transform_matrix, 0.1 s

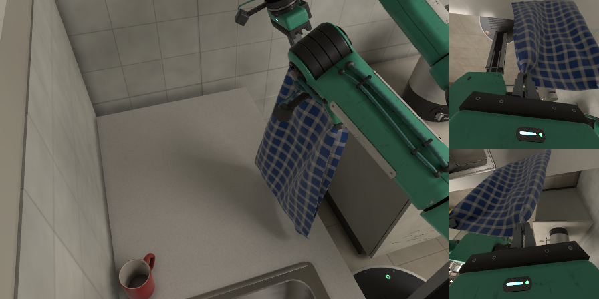R 445 -447 494, -36 24 -90, -4 -97 -24, 4. L 459 -234 490, -49 -11 -86, -4 -99 15, 6. Camera 835 175 973, -21 -63 -75, -95 31 1
right matrix: 0.932 -0.039 -0.361 0.445 0.053 -0.969 0.240 -0.447 -0.359 -0.243 -0.901 0.494; gripper: 0.004
left matrix: 0.870 -0.039 -0.491 0.459 -0.105 -0.989 -0.107 -0.234 -0.481 0.145 -0.865 0.490; gripper: 0.006

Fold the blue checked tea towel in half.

right matrix: 0.932 -0.039 -0.361 0.445 0.053 -0.969 0.242 -0.447 -0.360 -0.244 -0.901 0.494; gripper: 0.001
left matrix: 0.870 -0.040 -0.491 0.459 -0.106 -0.988 -0.108 -0.234 -0.481 0.146 -0.865 0.490; gripper: 0.004
